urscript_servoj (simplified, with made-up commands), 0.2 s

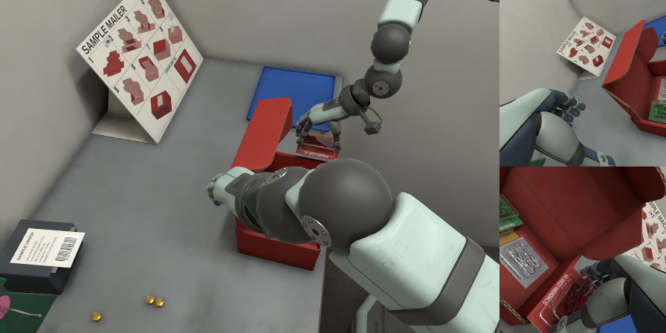R joints 98 32 61 116 60 41 -8, 481 -136 883, 0 0 -100, 100 -5 0, 73, tips 13 -5 105, 17 83 106, 3 79 106, -11 79 102. L joints 81 51 119 85 71 -5 -91, 571 209 1052, -4 -19 -98, -79 60 -9, 70, tips 12 2 105, 18 -80 105, 3 -81 105, -11 -81 102. Torso joints 774. Base. Camera 507 538 1504, 13 -67 -73, -98 -21 2
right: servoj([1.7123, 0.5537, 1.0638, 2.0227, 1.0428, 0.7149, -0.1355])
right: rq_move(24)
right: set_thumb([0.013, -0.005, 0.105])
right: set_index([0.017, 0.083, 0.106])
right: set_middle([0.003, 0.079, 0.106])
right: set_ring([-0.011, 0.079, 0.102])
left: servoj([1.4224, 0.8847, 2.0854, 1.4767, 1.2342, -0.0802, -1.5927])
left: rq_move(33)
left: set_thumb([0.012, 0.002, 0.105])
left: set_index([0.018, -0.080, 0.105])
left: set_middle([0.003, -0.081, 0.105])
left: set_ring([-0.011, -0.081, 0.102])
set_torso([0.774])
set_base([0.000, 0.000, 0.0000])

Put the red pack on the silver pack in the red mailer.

right: servoj([1.7012, 0.4257, 1.0850, 1.9704, 1.1079, 0.6984, -0.0267])
right: rq_move(71)
right: set_thumb([0.012, 0.008, 0.107])
right: set_index([0.018, 0.078, 0.107])
right: set_middle([0.003, 0.073, 0.105])
right: set_ring([-0.011, 0.076, 0.103])
left: servoj([1.4211, 0.8847, 2.0854, 1.4763, 1.2332, -0.0807, -1.5934])
set_base([0.000, 0.000, -0.0001])
